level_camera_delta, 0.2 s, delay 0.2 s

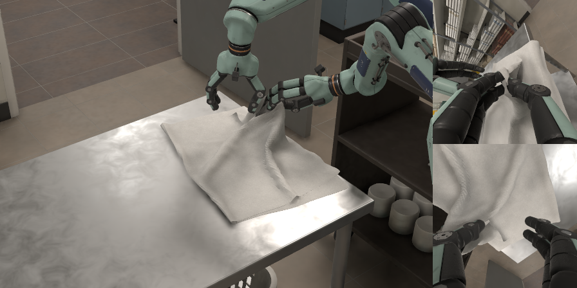R 47 1069 1748, -7 99 7, -98 -8 18, 80, tips 0 -52 177, 15 50 178, -15 50 178. L 165 1080 1772, -86 44 25, 51 78 36, 0, tips 0 6 177, 15 -6 179, -15 -5 179. Camera 1191, 0 57 82, 100 0 0

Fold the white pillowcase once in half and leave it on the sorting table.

R497521476495471510499t500500500i500501500m500500500 L500500500t500476486i500520490m500520490
